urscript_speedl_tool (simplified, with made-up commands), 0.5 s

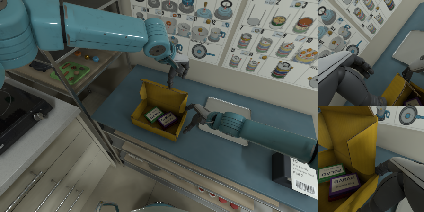R 115 564 363, -59 81 5, 9 1 100, 96, tips 15 -12 123, 21 106 124, 4 106 125. L 67 384 425, 0 100 0, -64 0 -77, 58, tips 15 -10 125, 21 -83 125, 4 -84 125. Base. Head 0 52. Camera 620, 0 79 62, 100 0 0

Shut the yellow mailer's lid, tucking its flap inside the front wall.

right: speedl(in_tool([0.000, 0.000, 0.000, 0.00, 0.00, 0.00]), a=5)
right: rq_move(0)
right: set_thumb([0.000, 0.000, 0.000])
right: set_index([0.000, 0.000, 0.000])
right: set_middle([0.000, 0.000, 0.000])
left: speedl(in_tool([0.036, 0.088, 0.061, -0.20, 0.00, 0.00]), a=5)
left: rq_move(101)
left: set_thumb([0.000, 0.000, 0.000])
left: set_index([0.000, 0.000, 0.000])
left: set_middle([0.000, 0.000, 0.000])
set_base([0.000, 0.000, 0.000])
set_head([0.00, 0.00])
